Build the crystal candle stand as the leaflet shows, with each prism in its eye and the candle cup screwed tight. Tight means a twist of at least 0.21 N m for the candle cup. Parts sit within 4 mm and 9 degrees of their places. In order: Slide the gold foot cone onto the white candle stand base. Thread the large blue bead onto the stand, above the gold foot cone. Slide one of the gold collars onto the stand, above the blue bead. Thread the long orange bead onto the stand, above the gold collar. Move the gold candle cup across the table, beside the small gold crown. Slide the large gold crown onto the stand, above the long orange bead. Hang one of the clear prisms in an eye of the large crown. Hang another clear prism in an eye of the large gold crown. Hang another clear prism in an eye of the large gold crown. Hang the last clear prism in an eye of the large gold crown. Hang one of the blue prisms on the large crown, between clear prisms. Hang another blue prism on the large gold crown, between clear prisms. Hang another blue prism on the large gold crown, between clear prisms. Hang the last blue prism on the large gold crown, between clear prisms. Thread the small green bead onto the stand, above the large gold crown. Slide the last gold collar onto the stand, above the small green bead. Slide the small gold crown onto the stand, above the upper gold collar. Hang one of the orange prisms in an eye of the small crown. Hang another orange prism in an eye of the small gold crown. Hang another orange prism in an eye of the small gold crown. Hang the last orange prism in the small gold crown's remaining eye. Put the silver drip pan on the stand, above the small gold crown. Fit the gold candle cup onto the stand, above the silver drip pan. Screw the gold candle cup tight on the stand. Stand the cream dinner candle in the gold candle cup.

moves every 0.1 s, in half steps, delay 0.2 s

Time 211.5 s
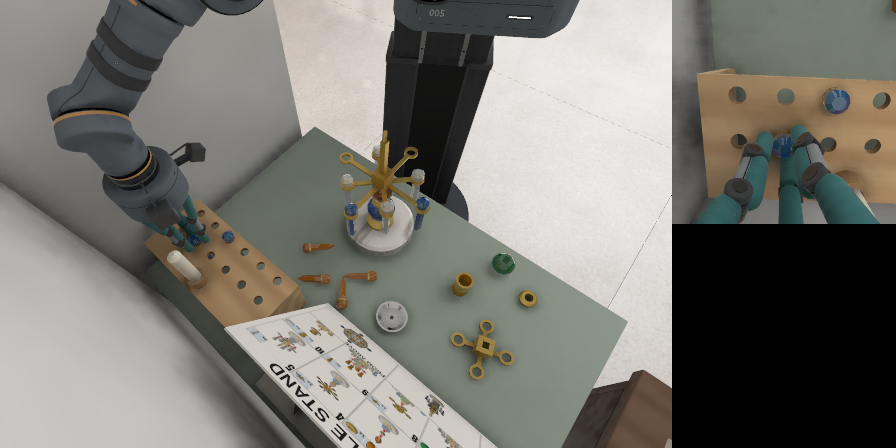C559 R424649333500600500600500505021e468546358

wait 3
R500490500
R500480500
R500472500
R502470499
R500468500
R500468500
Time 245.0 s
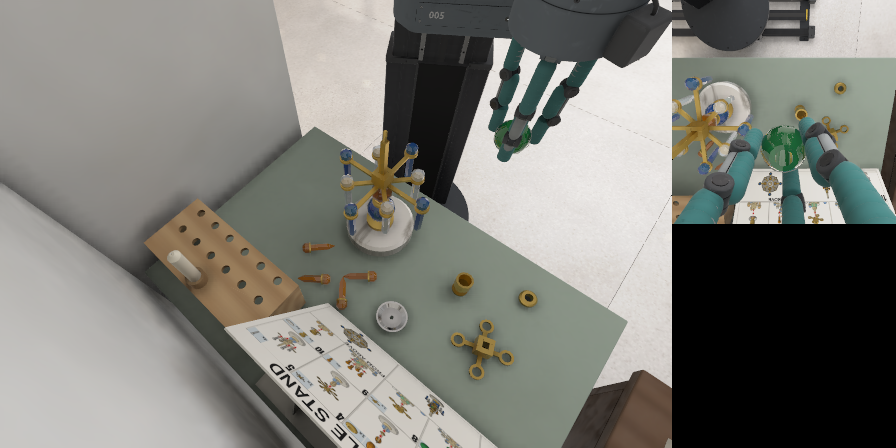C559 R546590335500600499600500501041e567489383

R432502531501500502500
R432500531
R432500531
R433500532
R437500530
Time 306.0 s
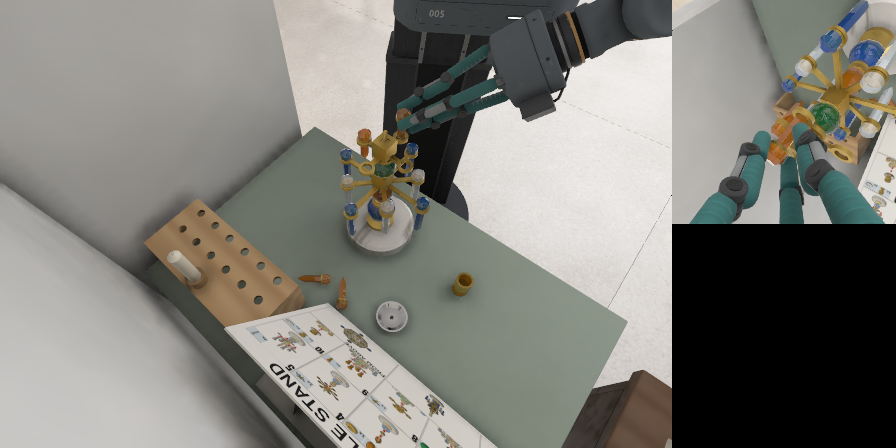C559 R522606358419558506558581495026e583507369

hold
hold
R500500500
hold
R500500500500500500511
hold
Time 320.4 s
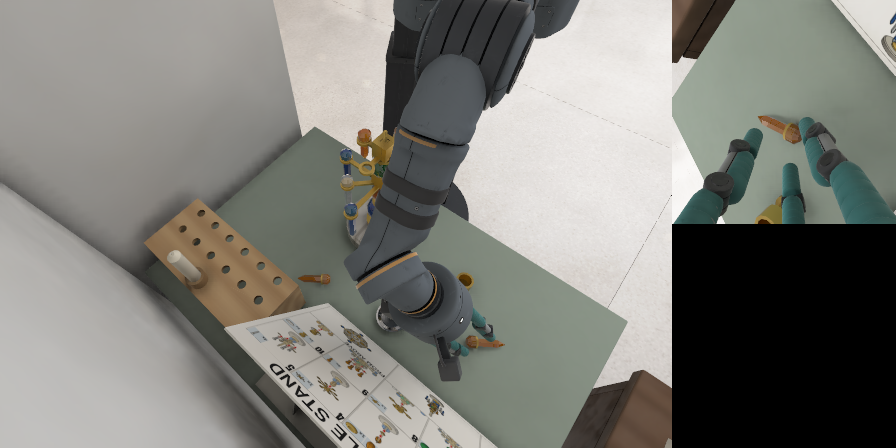C559 R545662290555583493447529420042e526560331

R498502501
R500500500499500498500e500510504
hold
hold
R504508500500498500500
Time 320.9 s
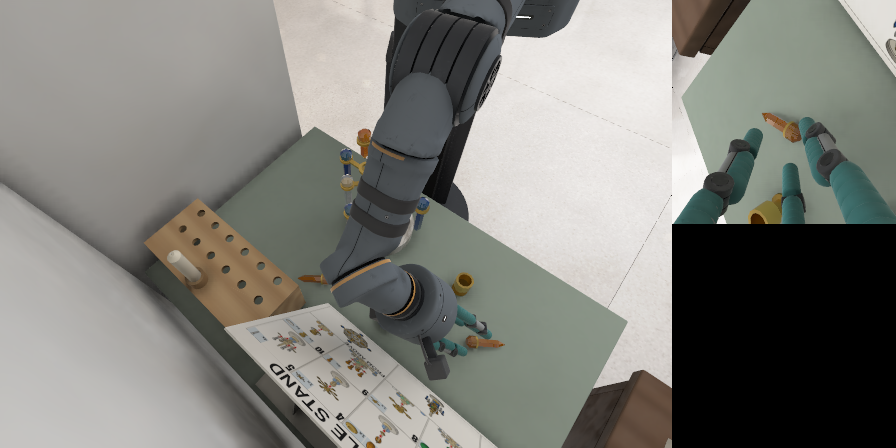C559 R544662290560580493451530418042e523563331

R509514499500496500500
R514520496500494500500
R516524495500494500500
R517524497
R513520499500498500500
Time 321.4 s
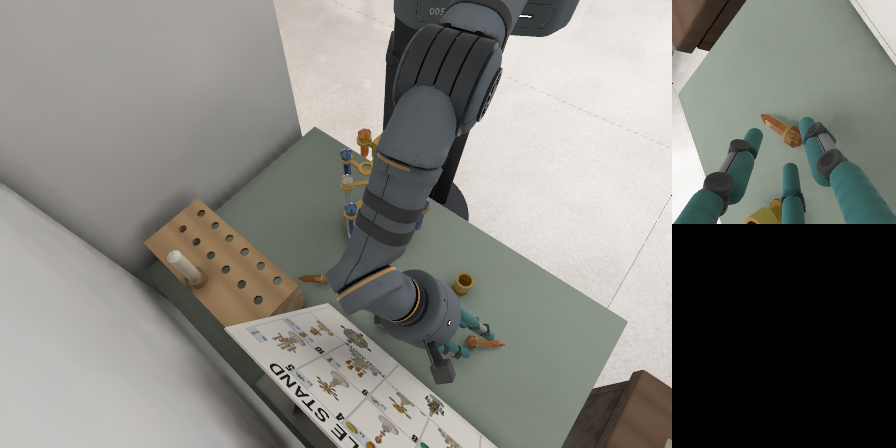C559 R547666289560580496454530416042e524567329

R511514498
R506510499
hold
R502502499500500500489
R503502501
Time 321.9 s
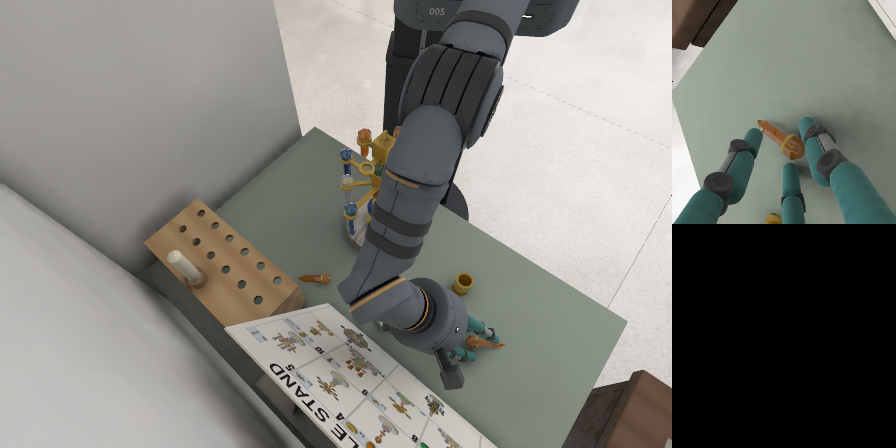C559 R549670289560580497455530416042e525570329

R503502501
R503502501
R503504501
hold
hold
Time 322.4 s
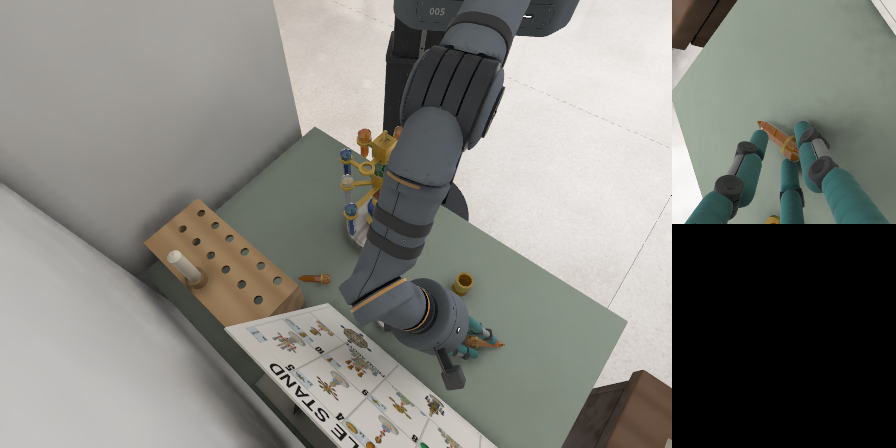C559 R550671289560580497455530416031e526571329

R502502499500500500493
hold
R502502499500500500492
R500500500500500500497
hold
R500500500500500500497
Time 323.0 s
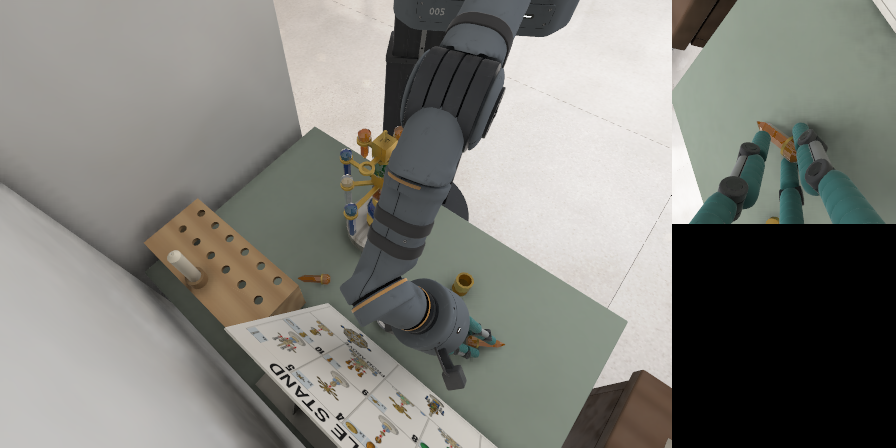C559 R550671289560580497455530416026e526571329

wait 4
R500490500
R500476500
R500460500
R498448501501500502500
R499438505503502505500
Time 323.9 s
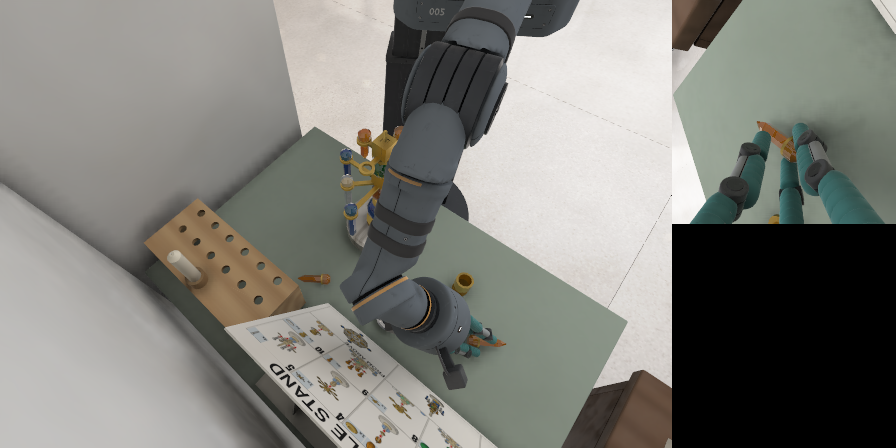C559 R550667289560580496455530416026e526566329

R499432510504504511500
R497426515507506519500
R496424521512508528500
R495428526514510531500e563412528
R495432526515510533500
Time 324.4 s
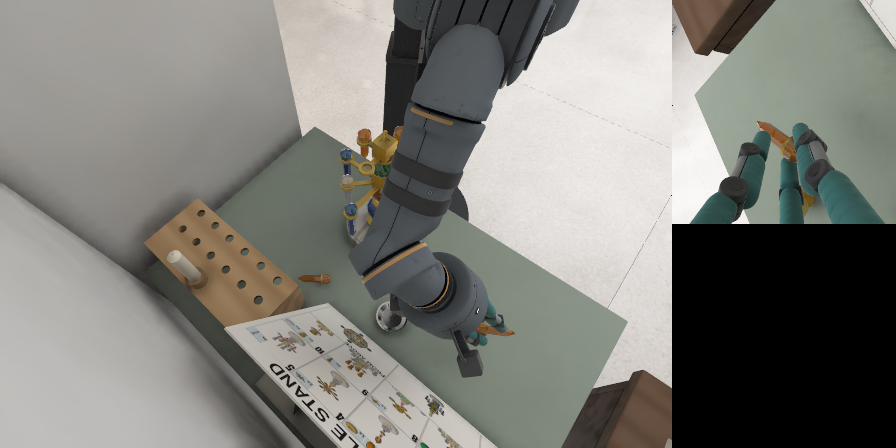C559 R549650291551586496448527419026e535544333

R495434526515510533500
R494434525515510533500
R491434524515510533500
R492434526515510533500
R491436528515510533500
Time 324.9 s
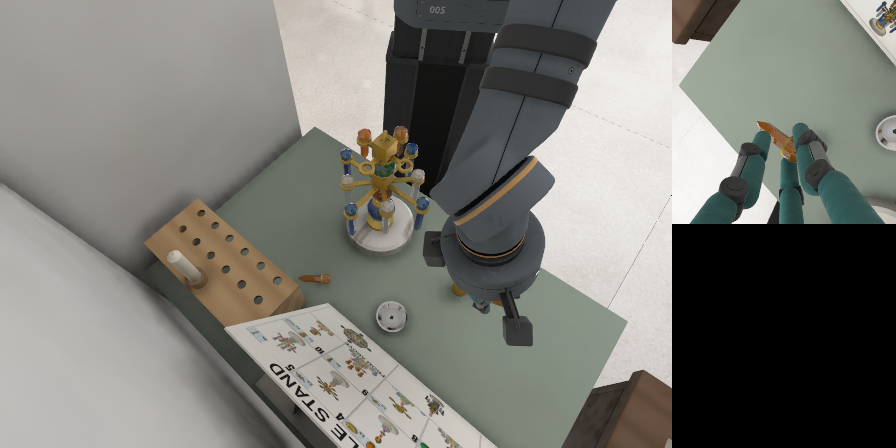C559 R548631298523597503433518428026e551524341

R489438529515510533500
R485442534516512535500
R483446538516512535500
R479452543515510533500
R478456545515510533500
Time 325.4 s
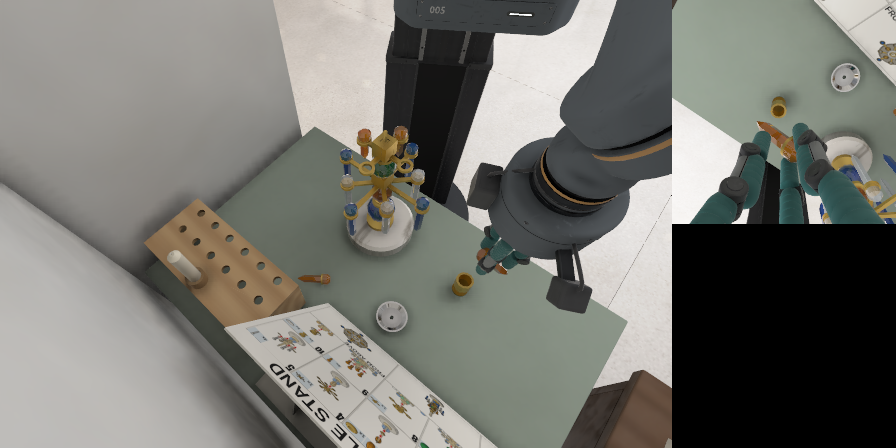C559 R544614306494599514422504437026e564513347

R474458550516512535500
R472462551514512536500
R470466555513510534500
R467468559515510533500
R466468560516512535500
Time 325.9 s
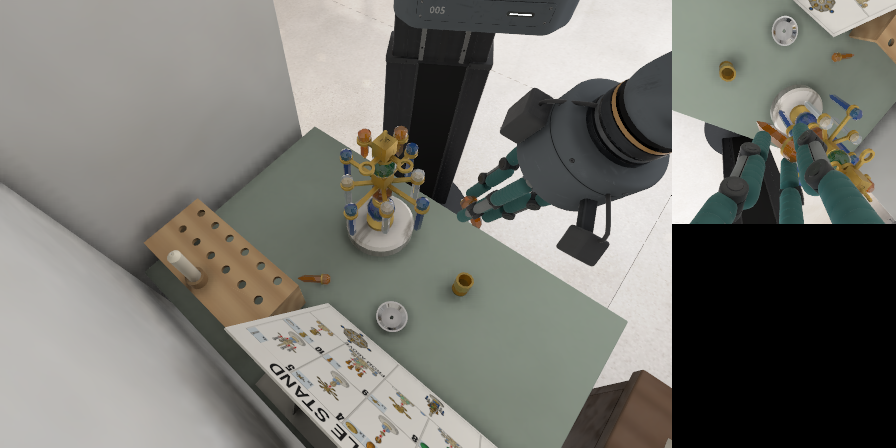C559 R538603319467591527418486445026e571509352

R465470555513512534500
R464478554511510531500
R462490550511508526500
R464504542508506518500
R468514533507504512500e493518500
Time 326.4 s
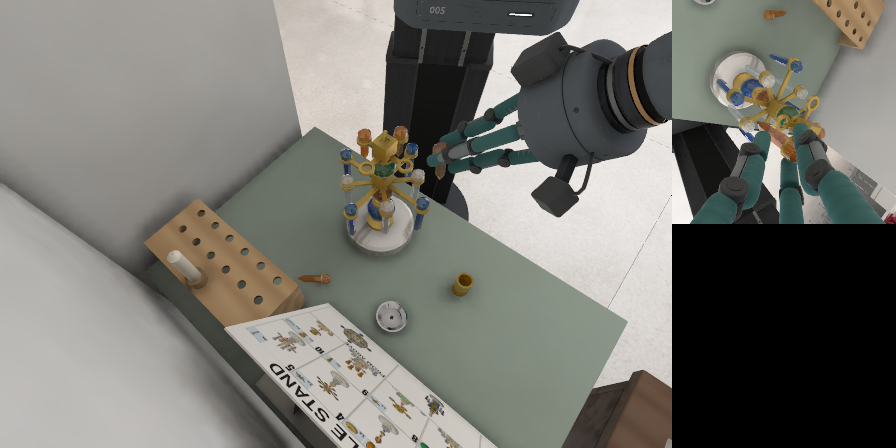C559 R529596335447575540419469450026e574508354

R475516524504502507500
R482512517503502505500
R491504508
R497502502
hold
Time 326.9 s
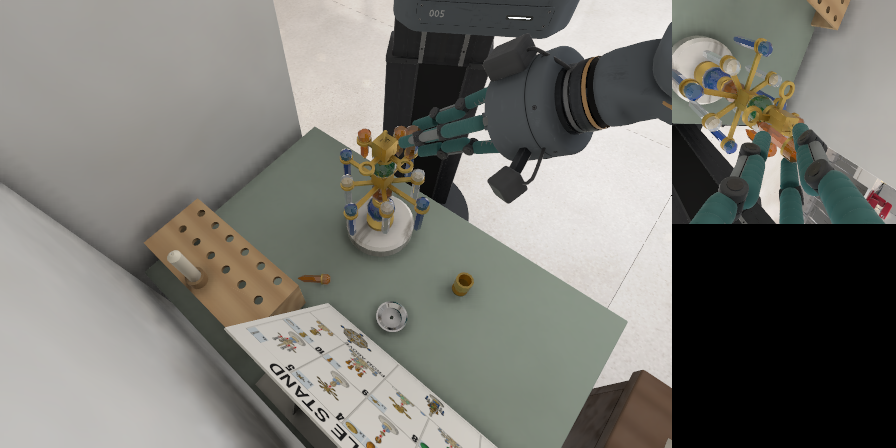C559 R522599342442568544421464451026e573511354

hold
R500506500
R500512500
R500516500
R500518500
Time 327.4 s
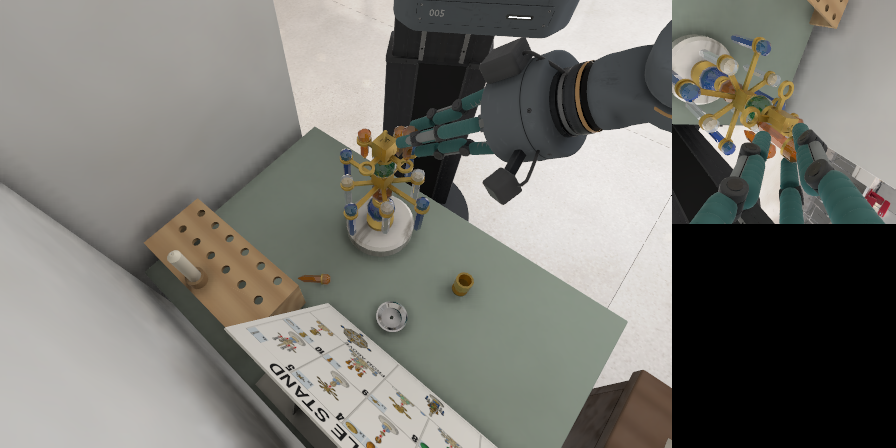C559 R522600342442568545420464451026e572512353

R500518500
R500518500
R500518500
R500516500
R502516499
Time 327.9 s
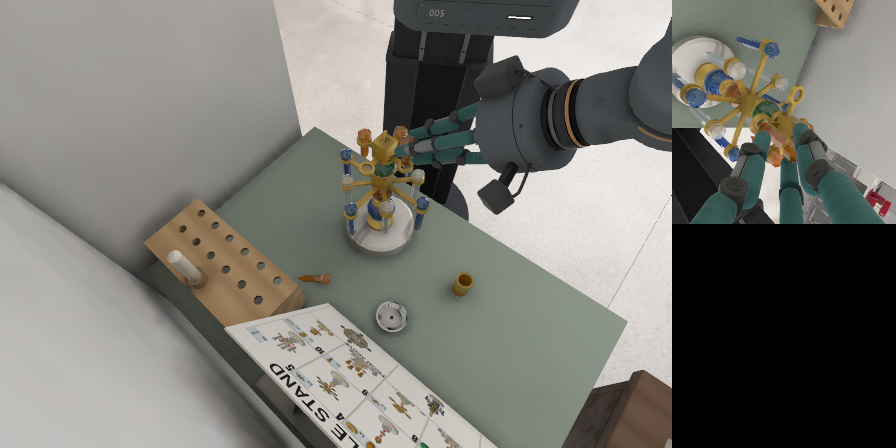C559 R522605342442568545421464451026e572515352

R500516500
R500516500
R500514500
R500508500
hold
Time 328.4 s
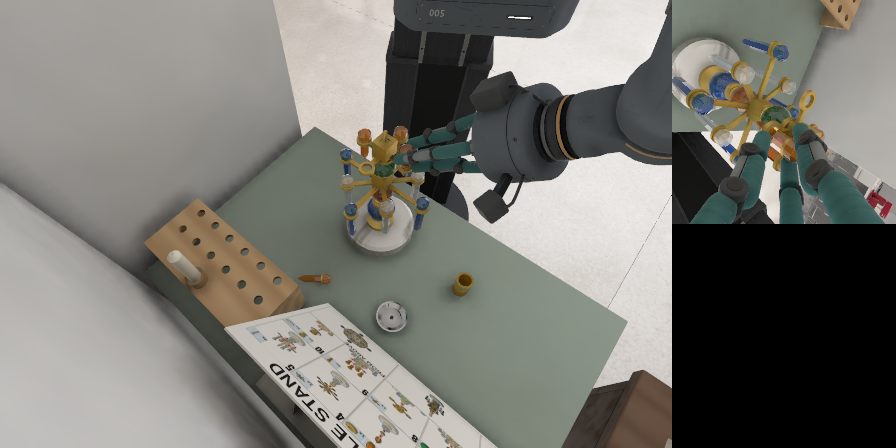C559 R522609342442568545421464451026e572517350

R500500500
hold
R500500500500500500511
hold
hold
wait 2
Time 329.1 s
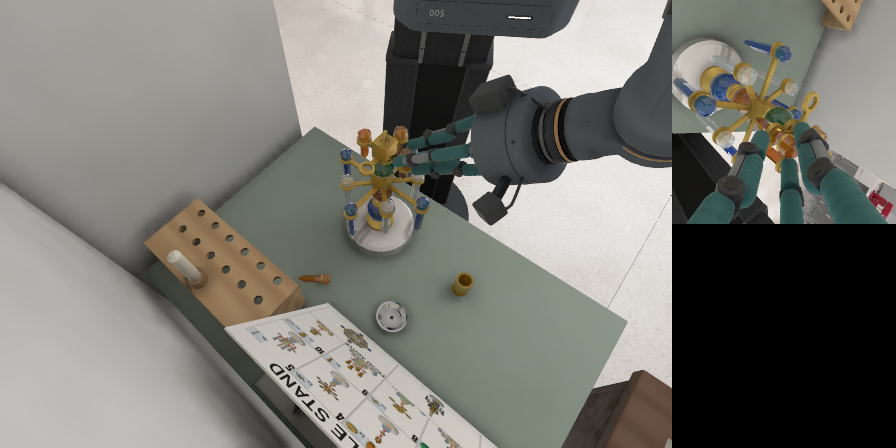C559 R522610342442568544421464451036e572518350

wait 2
R503496498
R508490493
R513482490
R518476487
R520474486
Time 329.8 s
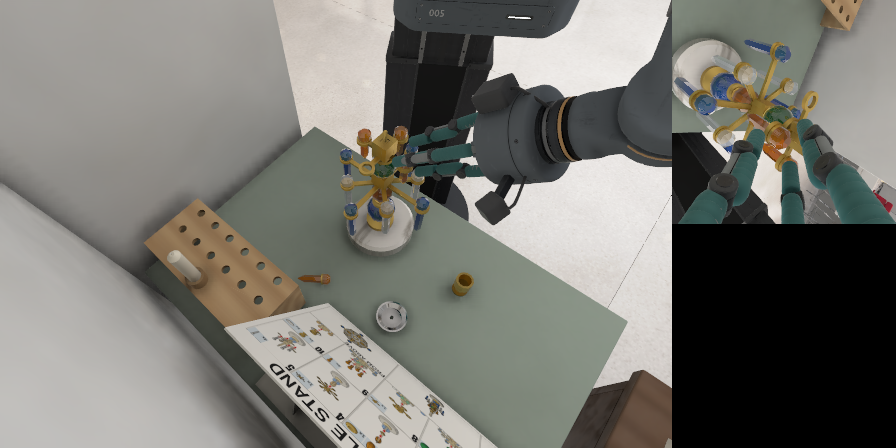C559 R523608341442568544421464451037e573517350

R517476485
R514480489
R509486492
R505494497
R502498499
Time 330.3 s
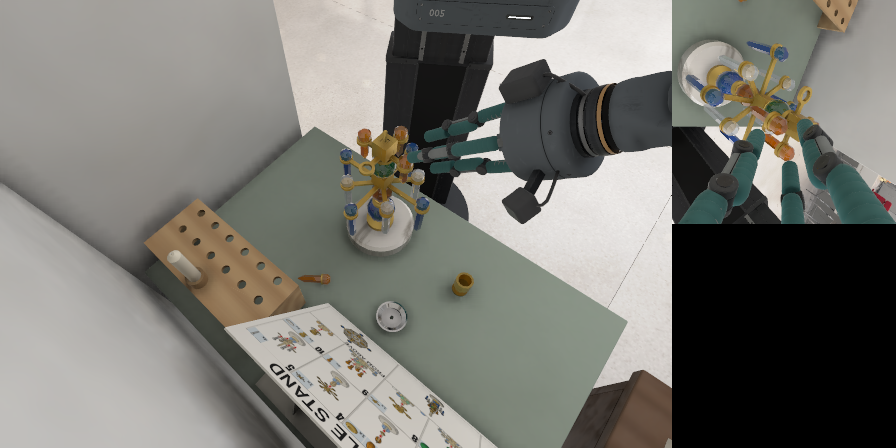C559 R527602338442568544421464451037e575514350

hold
hold
R497502495502496499500
R494506490502492496500
R492510482506486494500
R489514477509480492505
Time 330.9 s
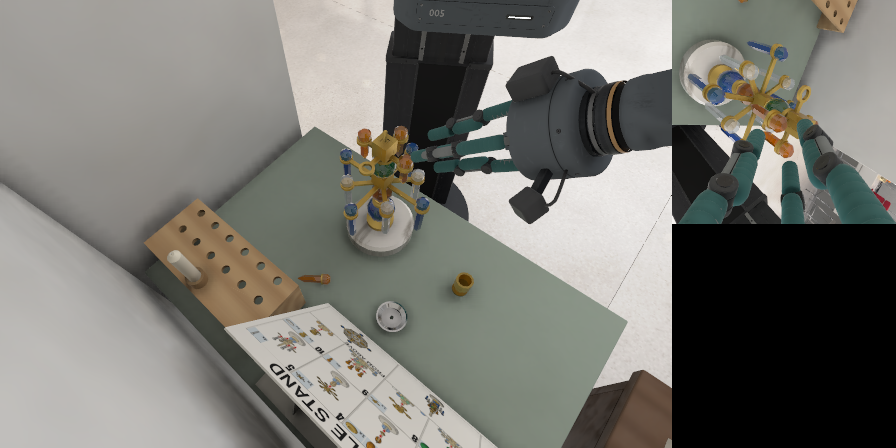C559 R527602337441568544421465449037e575515350

R486516469513474490500
R484518465514470489500
R483518464513470487500
R485520462513470487500
R483520464513470487500
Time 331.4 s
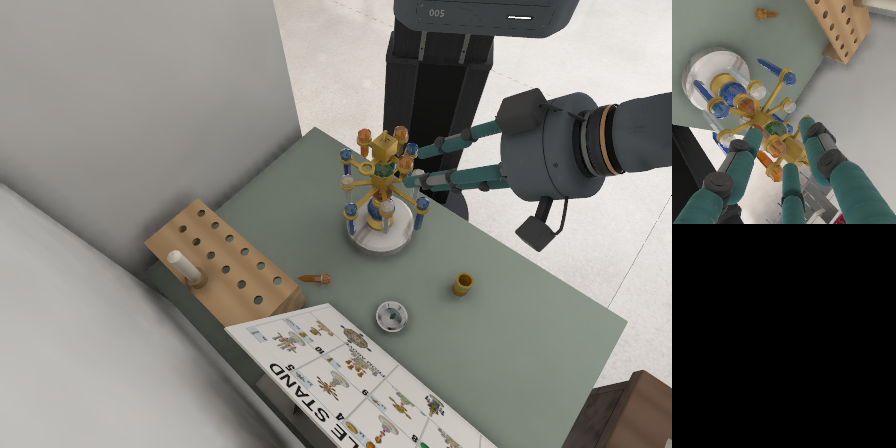C559 R524606329438569538432478430042e574517346

R483520463515470486500
R482522466513470487500
R482526466513470487500
R481528472513470487500
R478530474513470487500
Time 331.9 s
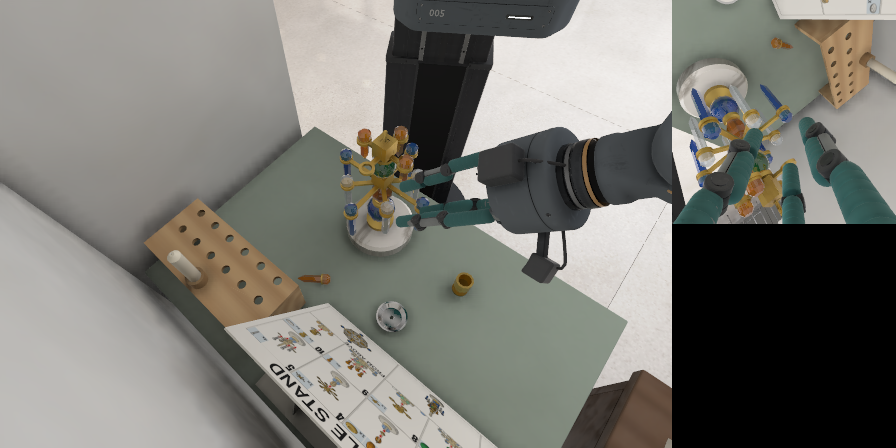C559 R519612320437571531453496412042e571521341

R474536480513470487500
R471540482513470487500
R466548490513470487500
R464552494513470487500
R461556497513470487500
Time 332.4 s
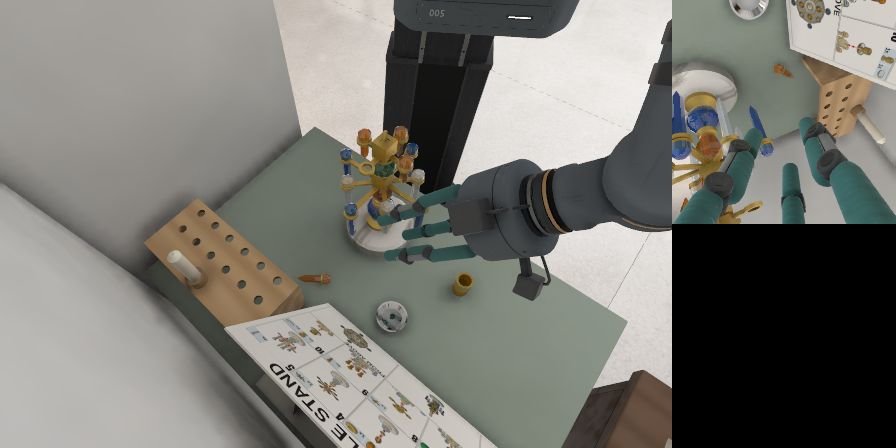C559 R513621314438575523479513403042e565525337

R460558498513470487500
R459560501513470487500
R457562502513470487500
R456566508512472488500
R458570511508476490500
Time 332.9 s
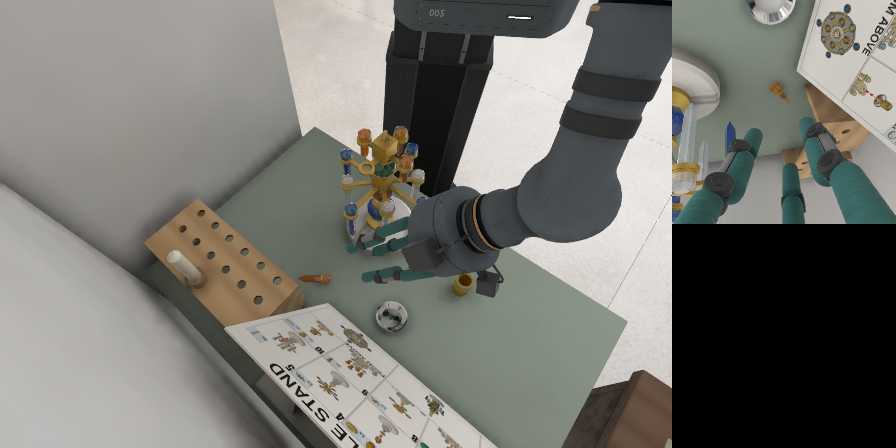C559 R502637313441579517509527404042e554532334

R462566515506484494500
R466560518502492496500
R468556517501496497500
R470552516
R478538513500498500500
